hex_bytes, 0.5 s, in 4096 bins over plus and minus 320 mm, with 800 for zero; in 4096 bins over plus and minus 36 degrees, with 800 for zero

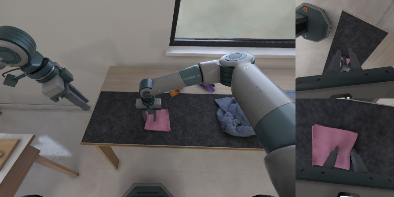R 15 647 398, 7 100 0, -100 7 3, 45. L -249 385 306, 23 97 12, -48 0 88, 28. Base. Head 0 49. Camera 663, 0 75 66, 100 0 0

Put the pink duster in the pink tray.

8018028007F280881AA2C800800800800800800C8D800800800800800
